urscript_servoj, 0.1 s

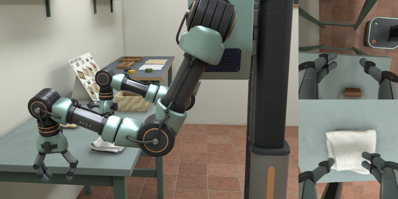R joints 12 2 97 4 -110 93, 474 -239 63, -1 3 -100, -3 -100 -3, 60, tips 0 -39 145, 12 38 146, -12 38 147. L joints 19 0 91 11 -110 4, 512 198 85, -1 -17 -98, -100 -1 1, 50, tips 0 34 146, 12 -33 147, -12 -33 147. Torso joints 800. Base. Camera 87 1163 563, 15 -96 -24, -99 -14 -2
servoj([0.2078, 0.0295, 1.7013, 0.0668, -1.9126, 1.6217]) # right
rq_move(133) # right
set_thumb([0.000, -0.039, 0.145]) # right
set_index([0.012, 0.038, 0.146]) # right
set_middle([-0.012, 0.038, 0.147]) # right
servoj([0.3372, 0.0035, 1.5822, 0.1894, -1.9175, 0.0772]) # left
rq_move(154) # left
set_thumb([0.000, 0.034, 0.146]) # left
set_index([0.012, -0.033, 0.147]) # left
set_middle([-0.012, -0.033, 0.147]) # left
set_torso([0.800])
set_base([0.000, 0.000, 0.0000])

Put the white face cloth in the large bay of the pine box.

servoj([0.1921, 0.0435, 1.6770, 0.0485, -1.8723, 1.6113]) # right
rq_move(135) # right
set_thumb([0.000, 0.035, 0.146]) # left
set_index([0.012, -0.032, 0.147]) # left
set_base([0.000, 0.000, 0.0002])
